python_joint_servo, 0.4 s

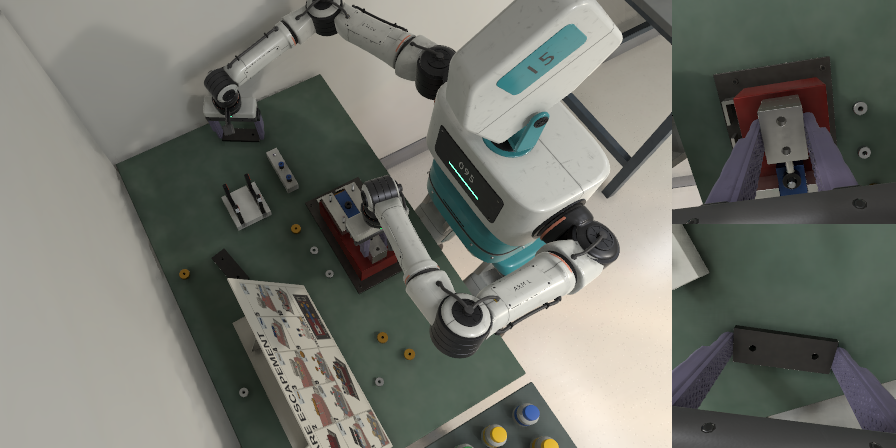R joints 86 72 -98 79 84 -83 -50, 438 -548 834, -8 -13 -99, 85 -53 0, 104. L joints 103 5 -99 108 -80 79 9, 318 -44 921, 0 0 -100, 100 -2 0, 40. Torso joints 341. Base. Camera 633 356 2118, -20 -37 -91, -87 50 -1
right.servo_j([1.494, 1.251, -1.712, 1.374, 1.464, -1.456, -0.868])
right.gripper.move(0.104)
left.servo_j([1.802, 0.092, -1.724, 1.881, -1.389, 1.379, 0.161])
left.gripper.move(0.040)
torso.move(0.341)
base.move(0.000, 0.000, 0.000)

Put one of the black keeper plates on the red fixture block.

right.gripper.move(0.094)
left.servo_j([1.797, 0.091, -1.729, 1.883, -1.396, 1.375, 0.163])
left.gripper.move(0.056)
